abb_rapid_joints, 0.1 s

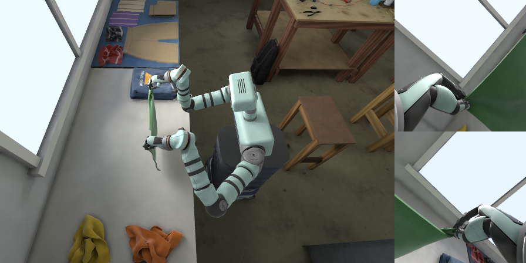R joints 88 10 9 107 52 -158 76, 615 -187 1126, 42 -9 -91, 89 -18 42, 0, tips 11 38 103, 19 48 104, 3 39 103. L joints 102 71 -44 109 89 -93 80, 613 174 1126, 42 -7 -91, -89 15 -42, 0, tips 14 -29 105, 18 -42 105, 3 -39 105. Torso joints 131. Base. Camera 475 600 1932, -9 -53 -85, -100 7 6
T_ROB_R: MoveAbsJ [87.9,10.4,9.5,107.3,52.1,-158.0,75.6], vmax, fine, tool0;
T_ROB_R: g_MoveTo 0.0;
T_ROB_R: Set_thumb [10.5,38.5,103.2];
T_ROB_R: Set_index [18.9,47.6,104.1];
T_ROB_R: Set_middle [2.7,39.4,102.7];
T_ROB_L: MoveAbsJ [101.5,71.2,-44.1,108.9,88.8,-92.8,79.7], vmax, fine, tool0;
T_ROB_L: g_MoveTo 0.0;
T_ROB_L: Set_thumb [13.9,-28.9,105.3];
T_ROB_L: Set_index [18.5,-41.9,105.5];
T_ROB_L: Set_middle [3.1,-39.1,104.9];
Set_torso [130.9];
Set_base [0.0,0.0,0.0];

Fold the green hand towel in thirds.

T_ROB_R: MoveAbsJ [87.0,17.3,4.1,107.2,66.0,-163.4,88.5], vmax, fine, tool0;
T_ROB_R: Set_thumb [18.0,68.4,83.3];
T_ROB_R: Set_index [16.2,27.7,94.0];
T_ROB_R: Set_middle [4.1,33.0,98.8];
T_ROB_L: MoveAbsJ [101.5,71.3,-44.1,109.0,88.8,-92.8,79.7], vmax, fine, tool0;
T_ROB_L: Set_thumb [18.3,-66.9,83.7];
T_ROB_L: Set_index [13.3,-15.6,89.3];
T_ROB_L: Set_middle [4.6,-28.7,98.2];
Set_base [0.0,0.1,0.0];
